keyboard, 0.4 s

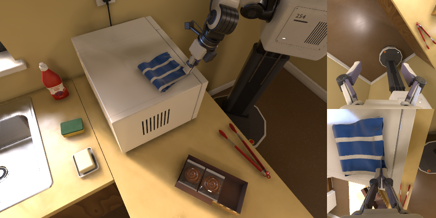R 112 535 531, -32 95 5, 77 23 60, 2. L 767 444 275, 0 100 0, -96 0 27, 96. Camera 844, 3 84 55, 100 -4 0

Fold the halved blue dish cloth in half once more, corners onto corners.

R> d4 w5 k3 q3 j4
